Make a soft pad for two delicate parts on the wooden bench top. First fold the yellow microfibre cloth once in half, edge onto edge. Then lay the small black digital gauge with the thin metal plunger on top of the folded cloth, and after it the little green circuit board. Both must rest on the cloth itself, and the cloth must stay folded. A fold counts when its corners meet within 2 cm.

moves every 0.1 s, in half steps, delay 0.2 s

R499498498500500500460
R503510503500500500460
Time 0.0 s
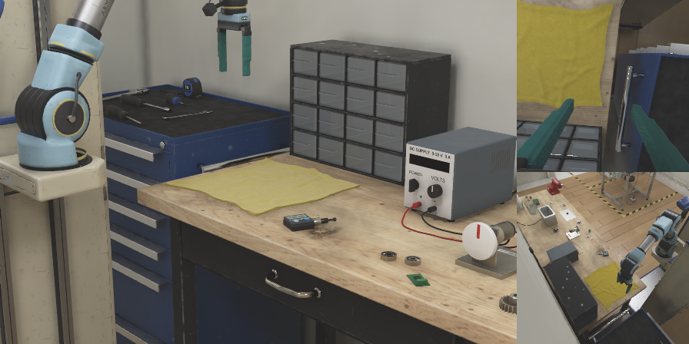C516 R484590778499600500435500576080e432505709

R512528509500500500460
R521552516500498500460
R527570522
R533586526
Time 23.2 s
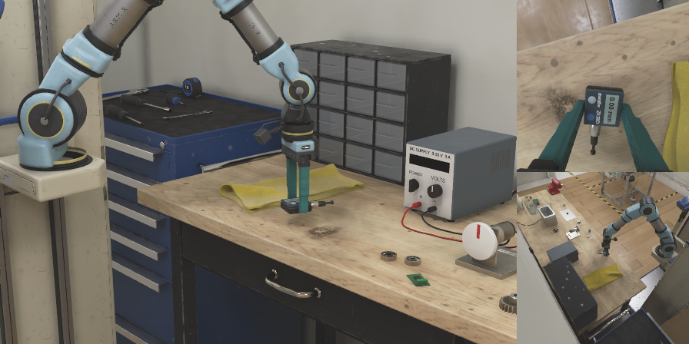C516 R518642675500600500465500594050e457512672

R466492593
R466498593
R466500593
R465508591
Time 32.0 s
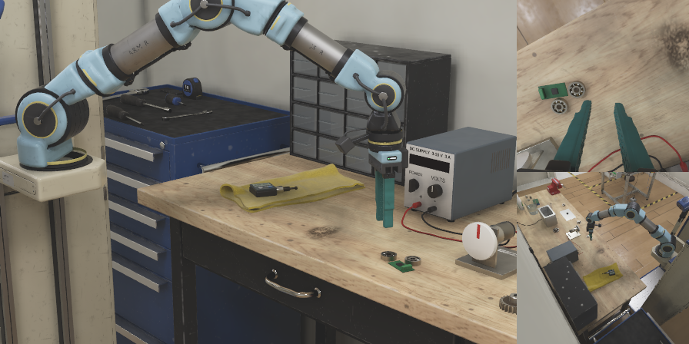C516 R558639636502600500483500599028e478536654

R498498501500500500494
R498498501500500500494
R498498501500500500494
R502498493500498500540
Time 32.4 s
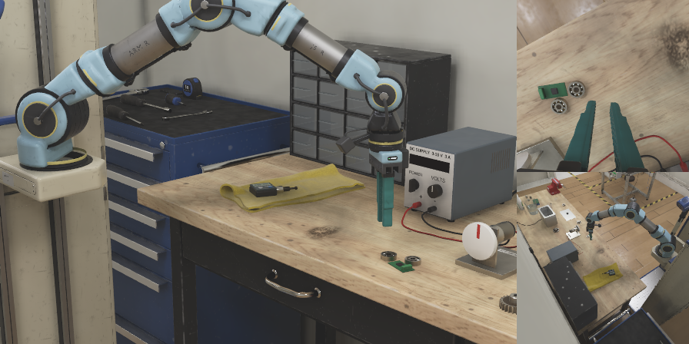C516 R558639636502600500483500599016e478536654

R504500471500492500540
R508504446500484500540
R514506422499478503540
R518506415499476503533
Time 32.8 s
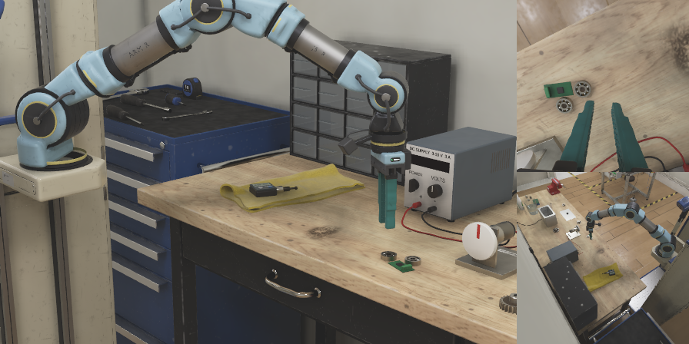C516 R559639630501600500477500597033e479539650

R513506425501478502500
R509502448500484500500
R506500475
R500498494
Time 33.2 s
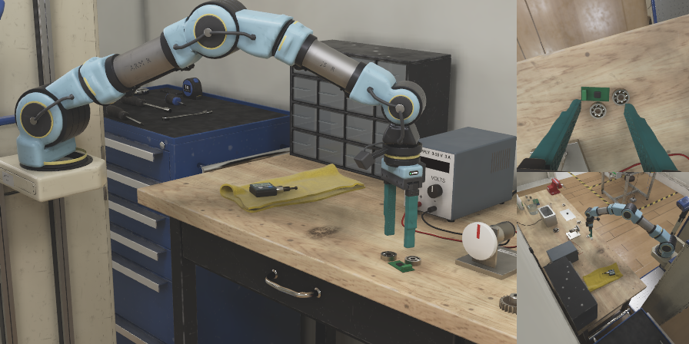C516 R562641616500600500463499593065e481547642

hold
hold
R500518500500496500500
R500536500500492500500
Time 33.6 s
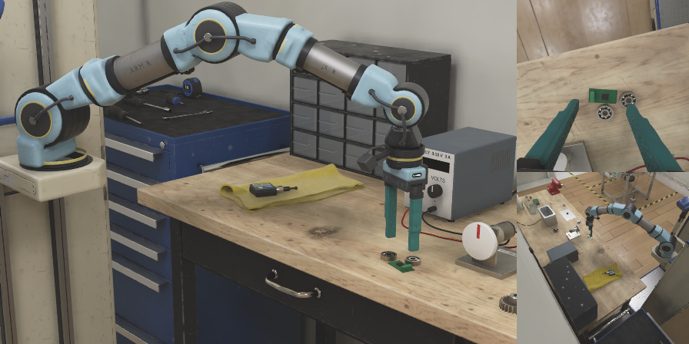C516 R563641614500600500461500592066e482548640

R498544501
R498540501
R498532501
R500520500
